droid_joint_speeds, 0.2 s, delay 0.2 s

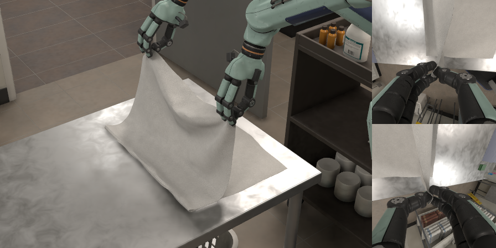R joints 5 53 16 45 -39 65 -58, 891 -215 275, 48 24 -85, 58 64 51, 0, tips 0 -13 174, 15 -2 176, -15 2 178. L joints -52 34 -31 99 -42 64 65, 596 96 262, 24 25 -94, -67 -66 -35, 0, tips 0 8 176, 15 -3 178, -15 -1 178. Torso joints 584. Camera 483 1478 1191, 14 -81 -57, -99 -17 0

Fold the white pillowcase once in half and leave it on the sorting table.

[0.33, -0.10, 0.07, 0.41, 0.13, -0.10, -0.17, 1.00, 0.000, 0.000, 0.000, 0.000, 0.000, 0.000, 0.000, 0.000, 0.000, -0.27, 0.13, 0.00, 0.32, -0.01, -0.29, 0.55, 1.00, 0.000, 0.000, 0.000, 0.000, 0.000, 0.000, 0.000, 0.000, 0.000, 0.000]
